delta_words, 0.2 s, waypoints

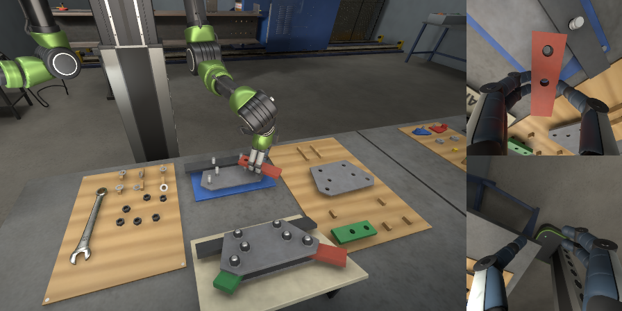R -722 430 448, 0 100 0, -78 0 62, 55, tips 0 -37 146, 12 35 146, -12 35 146. L 104 474 533, 1 100 0, 49 -1 87, 33, tips 0 25 145, 12 -25 146, -12 -25 146. Base. Camera 537, 2 63 77, 100 -4 0

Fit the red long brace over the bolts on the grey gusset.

R left 1 tipaway 0 open 1t500500500i500500501m500500500 L down 5 ccw 1 close 15t500458477i500539480m500539480 B500500500
